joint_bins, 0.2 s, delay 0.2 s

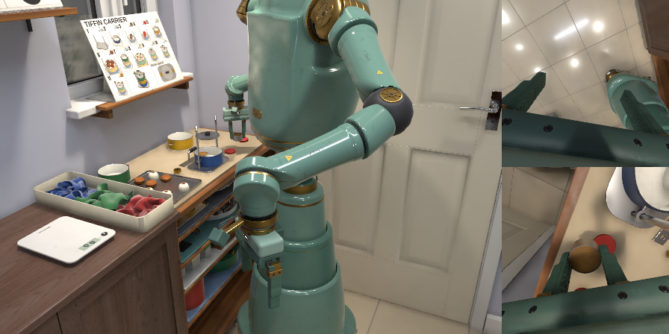R joints -54 15 38 109 66 -83 -83, 12 -492 874, 0 0 -100, 97 -25 0, 40. L joints 20 62 -30 78 93 -91 30, 383 524 959, 0 0 -100, 0 -100 0, 110. Torso joints 508. Base. Camera 660 1142 1489, -36 -84 -40, -91 41 -3

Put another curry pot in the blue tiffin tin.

131 136 114 138 123 123 119 85 128 128 128 128 128 128 128 255 128 128 128 128
